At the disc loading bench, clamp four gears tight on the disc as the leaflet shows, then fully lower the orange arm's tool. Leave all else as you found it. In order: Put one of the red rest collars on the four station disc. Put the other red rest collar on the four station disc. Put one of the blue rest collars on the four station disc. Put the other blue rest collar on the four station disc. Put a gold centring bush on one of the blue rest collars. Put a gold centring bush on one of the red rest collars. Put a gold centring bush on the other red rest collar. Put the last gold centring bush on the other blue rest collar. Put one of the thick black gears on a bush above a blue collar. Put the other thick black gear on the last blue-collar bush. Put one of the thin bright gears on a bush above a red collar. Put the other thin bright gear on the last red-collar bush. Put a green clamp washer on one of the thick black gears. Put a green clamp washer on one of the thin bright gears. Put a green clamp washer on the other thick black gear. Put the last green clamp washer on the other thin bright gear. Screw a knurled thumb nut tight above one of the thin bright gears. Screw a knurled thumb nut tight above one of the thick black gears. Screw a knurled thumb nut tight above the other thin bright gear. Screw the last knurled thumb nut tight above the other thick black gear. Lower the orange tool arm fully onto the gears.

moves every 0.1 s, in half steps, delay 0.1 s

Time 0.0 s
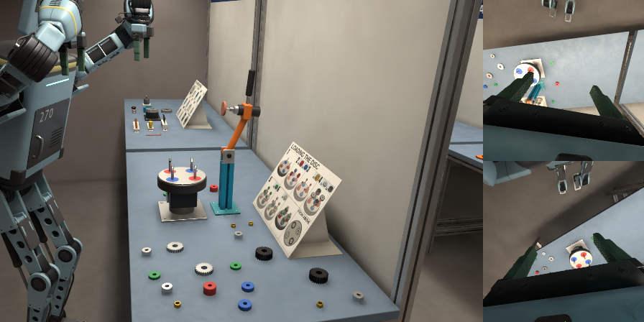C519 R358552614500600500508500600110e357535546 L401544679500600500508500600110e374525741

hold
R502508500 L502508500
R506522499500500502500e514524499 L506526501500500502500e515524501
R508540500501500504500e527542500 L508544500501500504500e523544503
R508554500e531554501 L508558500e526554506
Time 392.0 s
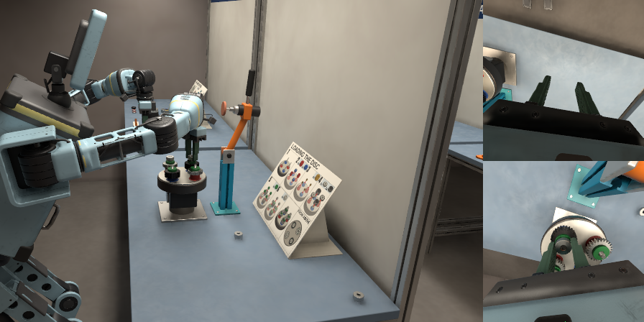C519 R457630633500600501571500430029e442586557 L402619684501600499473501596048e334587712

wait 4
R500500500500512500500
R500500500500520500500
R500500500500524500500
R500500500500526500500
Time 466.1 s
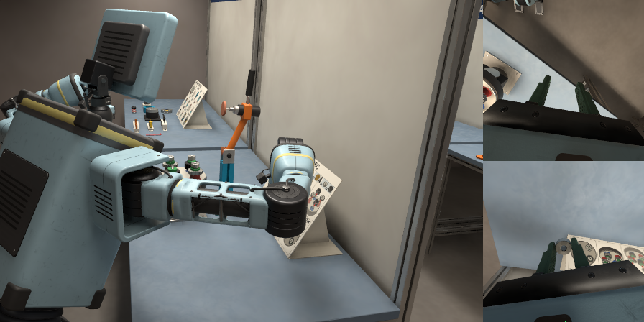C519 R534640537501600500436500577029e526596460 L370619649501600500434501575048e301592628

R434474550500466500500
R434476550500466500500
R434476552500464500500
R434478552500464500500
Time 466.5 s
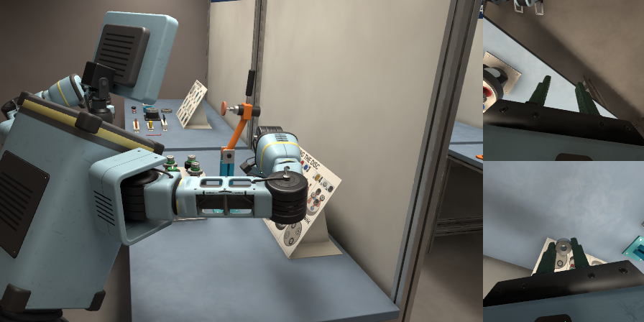C519 R520635548500600500418500557029e527594471 L370618649501600500434501575048e301594629

R432478551500466500500
R428478552500464502500
R428478554500464502500e490482572
R428478554500466500500
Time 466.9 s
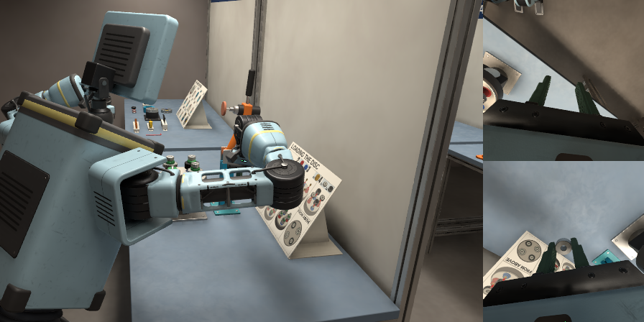C519 R505630560500600500406500533029e527592485 L370618649501600500434501575048e301594629

R430476551500466500500
R431476549500464500500
R435478548500464500500
R436480550502466500500e472480566
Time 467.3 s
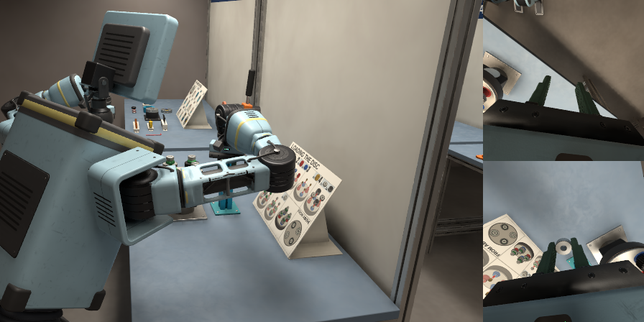C519 R490625571500600500400500508029e524588501 L370619649501600500434501575048e301593629

R432482553502466500500
R430486553500464500500
R430490551500464502500
R430490553500468502500
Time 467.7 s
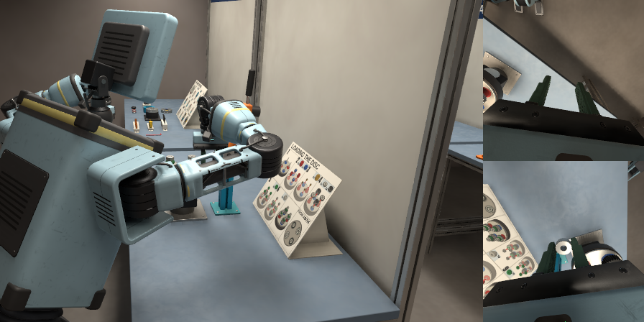C519 R476622582500600500402500481029e517585517 L369619649501600500434501575048e301593628

R430494553500472500500
R428498554502482500500
R428500552502494500500
R430502551
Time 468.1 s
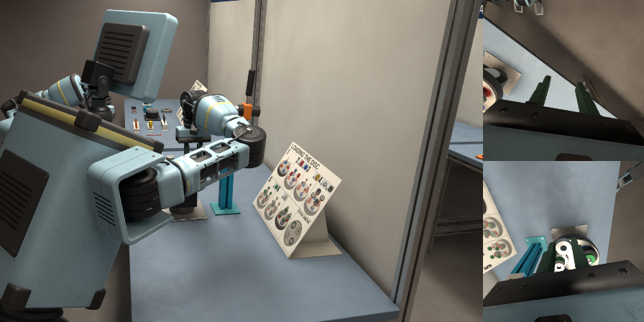C519 R460621594500600500407500464029e506583532 L370619649501600500434501575048e301593628

R432502553e439488553
R442504549
R450504540
R463504527
